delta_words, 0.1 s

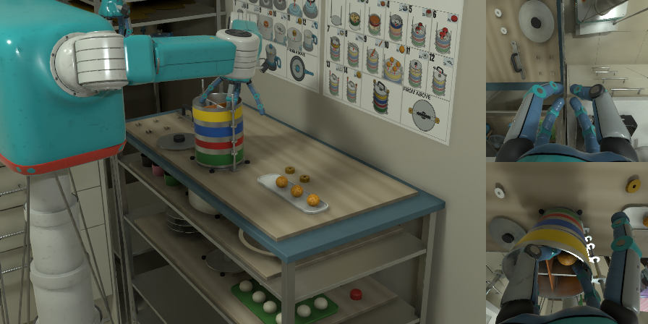R -41 580 1735, -15 99 -3, -22 -6 -97, 27, tips 0 -21 123, 82 0 119, 0 20 123, -82 0 119. L -367 448 1936, 0 100 1, -25 0 -97, 17, tips 0 15 123, 16 0 123, 0 -15 123, -15 0 123. Base. Camera 750, -1 39 92, 100 2 0

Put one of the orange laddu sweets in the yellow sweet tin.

R up 3 tipaway 0 open 6t500497500i500500500m500503500r500500500 L right 0 close 1t500499499i500500501m500500500r500500500 B500500500
